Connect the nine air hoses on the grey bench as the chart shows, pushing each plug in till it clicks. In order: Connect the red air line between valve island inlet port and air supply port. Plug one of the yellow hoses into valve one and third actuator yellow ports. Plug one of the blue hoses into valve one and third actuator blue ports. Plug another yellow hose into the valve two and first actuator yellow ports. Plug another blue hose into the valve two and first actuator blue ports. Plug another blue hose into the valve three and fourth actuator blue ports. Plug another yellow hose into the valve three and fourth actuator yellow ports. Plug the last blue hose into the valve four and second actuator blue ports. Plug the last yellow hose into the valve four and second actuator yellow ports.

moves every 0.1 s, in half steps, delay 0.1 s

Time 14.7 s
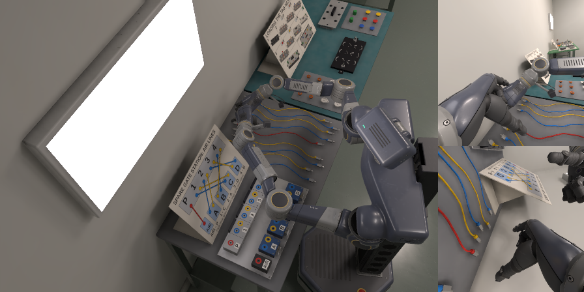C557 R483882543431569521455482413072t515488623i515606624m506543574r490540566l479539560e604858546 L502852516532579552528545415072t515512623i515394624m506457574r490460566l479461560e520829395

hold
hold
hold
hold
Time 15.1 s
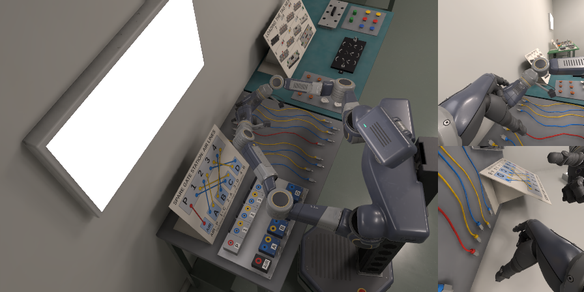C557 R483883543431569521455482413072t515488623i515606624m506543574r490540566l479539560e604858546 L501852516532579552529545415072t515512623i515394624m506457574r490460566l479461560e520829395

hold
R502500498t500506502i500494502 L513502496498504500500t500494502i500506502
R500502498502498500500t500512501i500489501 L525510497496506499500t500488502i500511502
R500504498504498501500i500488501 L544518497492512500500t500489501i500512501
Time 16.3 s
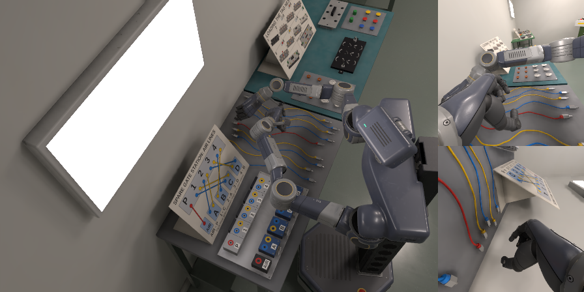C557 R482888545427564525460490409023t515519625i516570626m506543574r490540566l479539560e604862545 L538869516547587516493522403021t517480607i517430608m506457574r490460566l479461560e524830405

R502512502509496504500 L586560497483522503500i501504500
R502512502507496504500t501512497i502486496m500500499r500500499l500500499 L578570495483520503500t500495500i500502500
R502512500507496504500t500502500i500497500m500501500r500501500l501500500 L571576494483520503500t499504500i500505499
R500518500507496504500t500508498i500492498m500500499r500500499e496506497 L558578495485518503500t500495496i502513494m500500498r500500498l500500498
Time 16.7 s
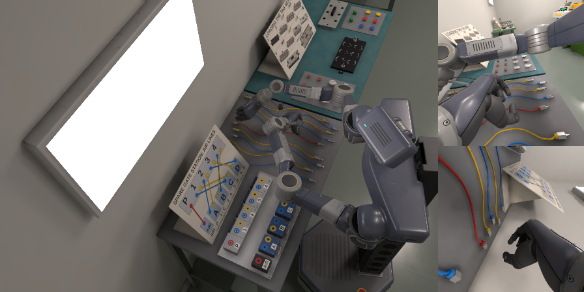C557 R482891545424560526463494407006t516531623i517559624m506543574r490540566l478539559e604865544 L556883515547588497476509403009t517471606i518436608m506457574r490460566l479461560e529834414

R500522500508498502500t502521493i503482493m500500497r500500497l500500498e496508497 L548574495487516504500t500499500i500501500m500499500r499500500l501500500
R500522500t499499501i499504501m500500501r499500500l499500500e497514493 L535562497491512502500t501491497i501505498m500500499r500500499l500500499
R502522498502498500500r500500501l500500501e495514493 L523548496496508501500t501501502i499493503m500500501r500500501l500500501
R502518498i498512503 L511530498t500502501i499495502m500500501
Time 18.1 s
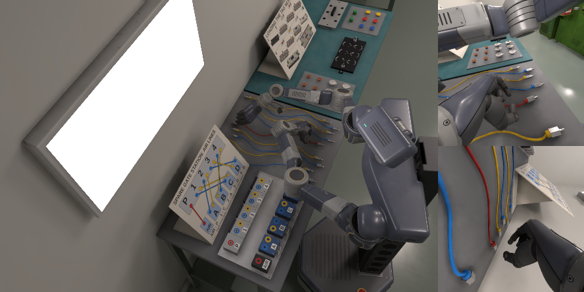C557 R482898546423558527465498406009t515530625i516563626m506544575r490540566l479539560e603868542 L565902514544588483464500407008t517470606i518437608m506456574r490460566l478461560e538843423

R505518497
R505530497
R505538497
R503536496
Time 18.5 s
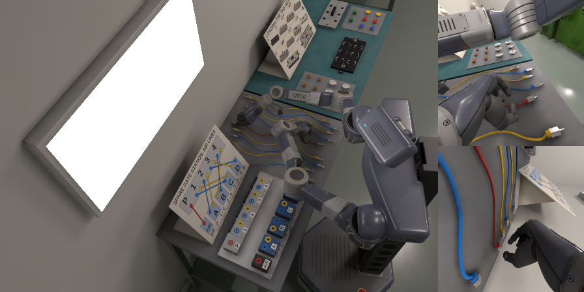C557 R482901546423558527465498406009t515530625i516563626m506544575r490540566l479539560e603871541 L565902514544588483464500407008t517470606i518437608m506456574r490460566l478461560e538843423

R502528498e497512493
R502518498e496506497
R502512498e496504497
hold
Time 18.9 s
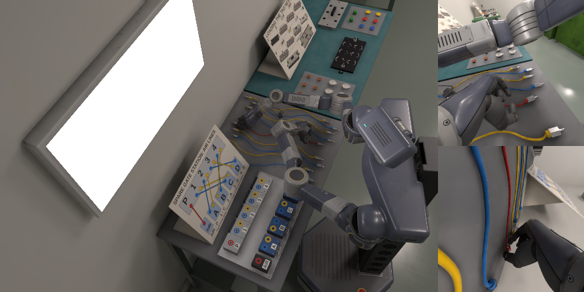C557 R482908546423558527465498406009t515530625i516563626m506544575r490540566l479539560e603874539 L565902514544588483464500407008t517470606i518437608m506456574r490460566l478461560e538843423

L500500498
R500506498
hold
Rt502499500
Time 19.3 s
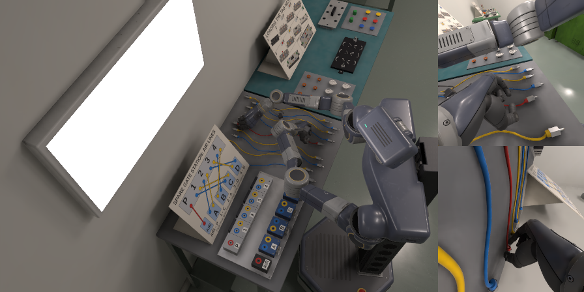C557 R483909546423557527465498406009t514530624i515564626m506544575r490540566l479539560e603874539 L565902514544588483464500407008t517470606i518437608m506456574r490460566l478461560e538843423

Rt502506500i501494500
R501504496
Rt501506500i501493500
R500502498t501506500i501491499
Rt501505500i501491499
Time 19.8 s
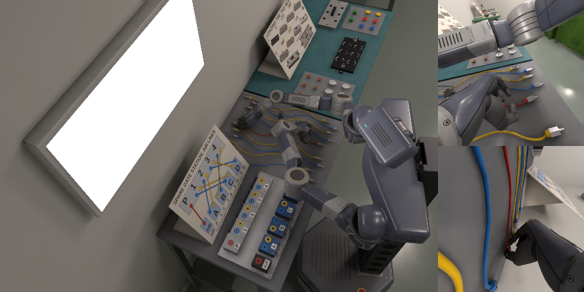C557 R482909546423557527465498406004t514534625i515561626m506544575r490540566l479539560e603874539 L565902514544588483464500407008t517470606i518437608m506456574r490460566l478461560e538843423

R502500500t501502500
Rt501506498i502490497m500500499l500500499
R502496500t502511496i503486495m500500497r500500497l500500497
R502490498t502515494i503484493l501500497
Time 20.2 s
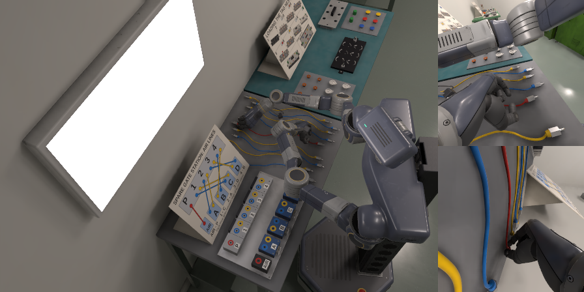C557 R482908546423558527465498406000t514536625i516558627m506544575r490540566l479539560e603874539 L565902514544588483464500407008t517470606i518437608m506456574r490460566l478461560e538843423

R502484498t502516495i503482494m500500497r500500497
R501472496t501512497i501487496m500500497r500500497l501501497
R501456496t501508498i501490497m500500497
R502438498m500500497r500500497l500500498e503468517
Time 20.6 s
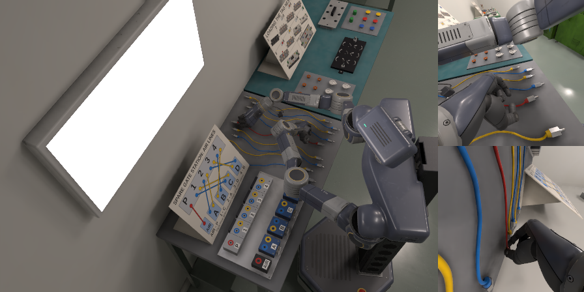C557 R482905546423558527465498406000t515536625i517556627m506544570r490540562l479539556e603873540 L565902514544588483464500407008t517470606i518437608m506456574r490460566l478461560e538843423

R502424498m500500497r500501498l500501498e502458521
R500414498m500500497e500454520
R501408496e498450520
R501410496e498450518
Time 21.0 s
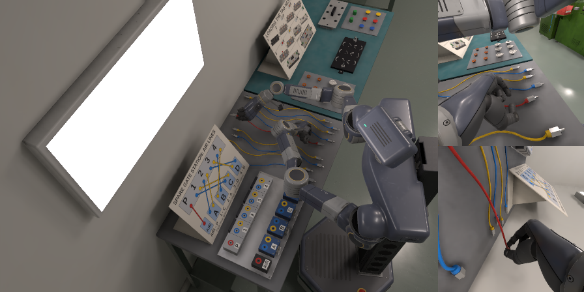C557 R482890546423558527465498406000t515535625i516556626m506544567r491541559l479541553e604864544 L565902514544588483464500407008t517470606i518437608m506456574r490460566l478461560e538843423

R501420496e499456514
R500438498
R500460498
R503480496
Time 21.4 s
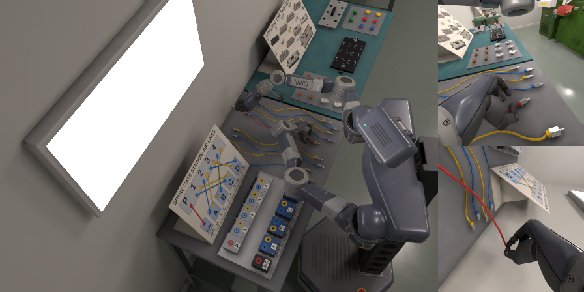C557 R482873546423558527465498406000t515535625i516556626m506544566r491541559l479541553e603854547 L565902514544588483464500407008t517470606i518437608m506456574r490460566l478461560e538843423

R503490496
hold
hold
hold
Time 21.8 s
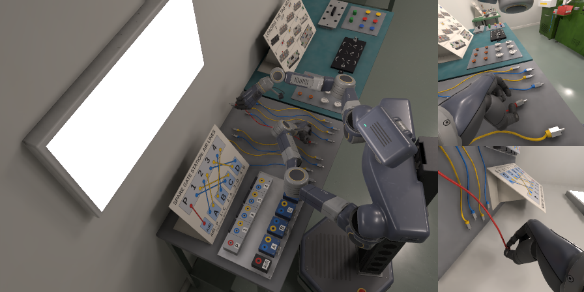C557 R482871546423558527465498406000t515535625i516556626m506544566r491541559l479541553e603853548 L565902514544588483464500407008t517470606i518437608m506456574r490460566l478461560e538843423

L507516493500494500500
L512534492500490500500
L509542494500492500500
L505540495
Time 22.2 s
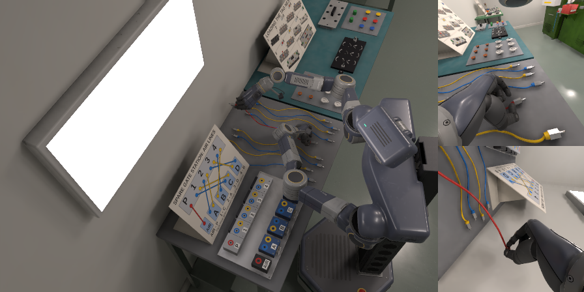C557 R482871546423558527465498406000t515535625i516556626m506544566r491541559l479541553e603853547 L566906513545588485468500405008t517470606i518437608m506456574r490460566l478461560e537845422

L505530497500498502500
L503516496
R502498498
hold
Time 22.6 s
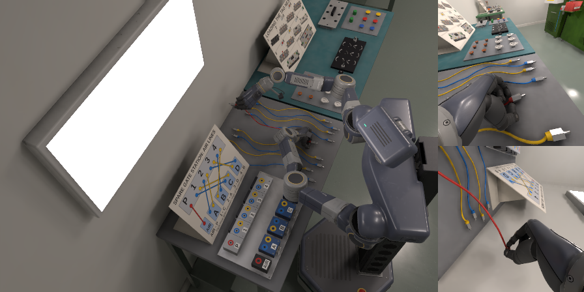C557 R482871546423558527465498406000t515535625i516556626m506544566r491541559l479541553e603853547 L567912513545588486470500405008t517470606i518437607m506456574r490460566l478461560e537848422

Lt500500501
hold
Lt500497501i500504501
Lt500495500
Li501505500
L503504496i501505500
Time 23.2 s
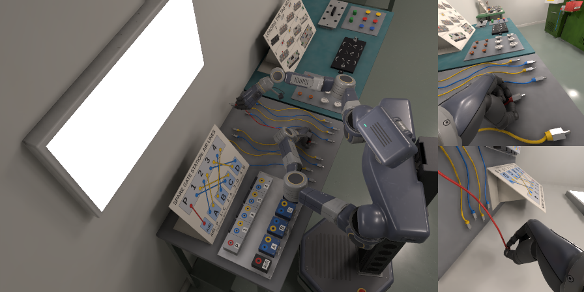C557 R482871546423558527465498406000t515535625i516556626m506544566r491541559l479541553e603853547 L567912513544588486470500405003t518466606i518440608m506456574r490460566l478461560e537848422

Li501505500
Lt500500499i500502499
Lt501495497i501506496m500500497r500500498l501500498
Lt501489494i502510493r500500497
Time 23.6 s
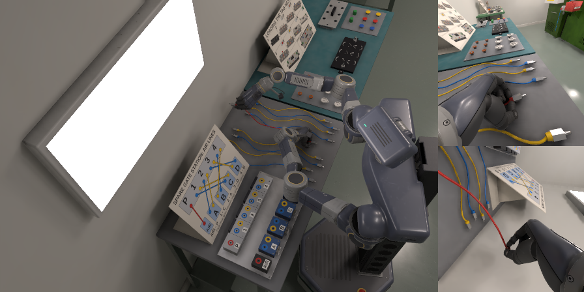C557 R482871546423558527465498406000t515535625i516556626m506544566r491541559l479541553e603853547 L567912513544588486470500405001t518466606i519443608m506456574r490460566l478461560e537848422

Lt501488494i502511494m500500497r500500497l501500497
Lt501487493i502513493m500500497r500500497
Lt501487494m500500497r500500497l501500497
Lm500500497r500500497
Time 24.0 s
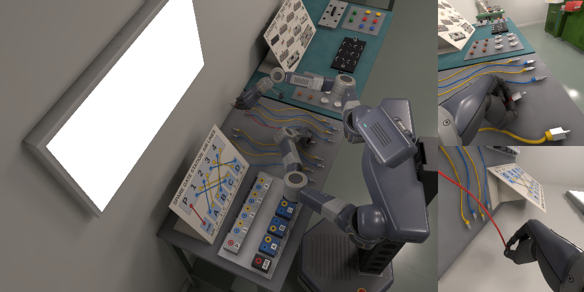C557 R482871546423558527465498406000t515535625i516556626m506544566r491541559l479541553e603853547 L567912513544588486470500405000t518464605i519444606m506456570r490460563l479461557e537848422

L503500496m500500497r500500497l500500498
R503498495 L503496496i502512494m500500497r500500497l500500498
R506498489498502500500 L503492496
R513498476495504497500 L501486496t501488494i502510495m500500497r500499498l500499498
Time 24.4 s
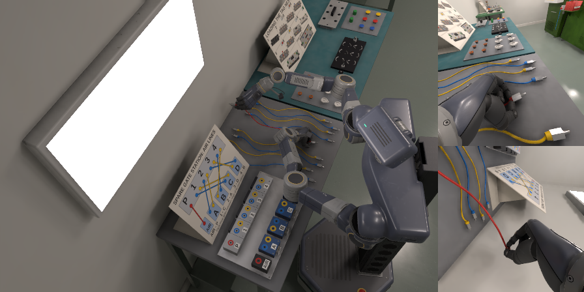C557 R483871545423558527465498406000t515535625i516556626m506544566r491541559l479541553e603853547 L567912513544588485470499405000t518465606i519445607m506456566r490460559l479461553e537848422

R520500461491506492500 L499476494502500500500t501492496i501507497
R530502441488508489500e524476505 L495464483505502503500t501494497i501506498m500499498
R537504426484512487500e529466506 L488456467509504508500r499499499l500499499
R541506416482512486500e532468504 L480452449513506515500t501493497m500499499
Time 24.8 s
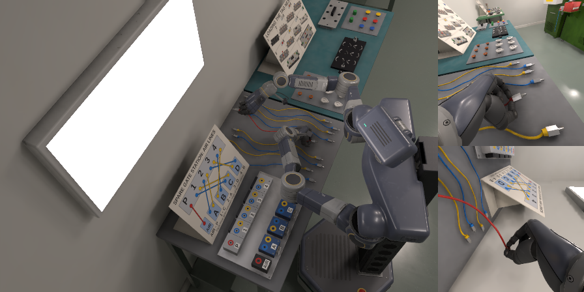C557 R488872536429565527460493409000t515535625i516556626m506544566r491541559l479541553e608851548 L566906511543590487469501405000t518465606i519445608m506455563r491459557l479460552e534845419

R544508413480512486500t501511497i502489497r499501499e526466503 L473450433516510522500t501492496r500499499l500499499
R544510415478512485500t501512496i502488496m500500499l500500499e522464502 L467452420517512526500t501490495i502508495r500498499
R543510419478510485500t501514496i502486495m500501498r499501498e514464501 L466454414519514528500t501489494i502510494
R539510420480508486500t501515495i502485494l500501498e505462503 L467458412519516528500t501488494i502511494
